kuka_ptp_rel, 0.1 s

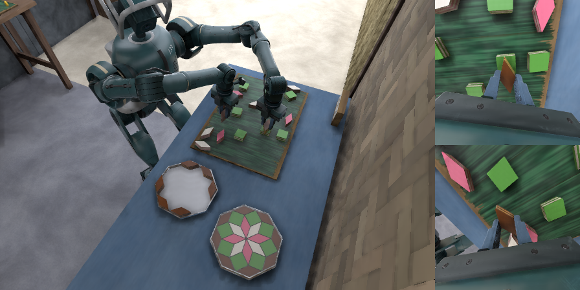R joints 118 0 -111 90 -60 71 -7, 395 73 75, 0 0 -100, 100 -6 0, 28. L joints 106 20 -110 65 -70 84 127, 575 134 74, 0 0 -100, 100 -7 0, 28. Torso joints 254. Base. Camera 870 -560 902, -38 46 -80, 78 63 0

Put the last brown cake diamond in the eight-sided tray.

R: GRIP(22.0)
L: GRIP(22.0)
SET_base({forward 1.8, left -4.5, turn_left -1.29})
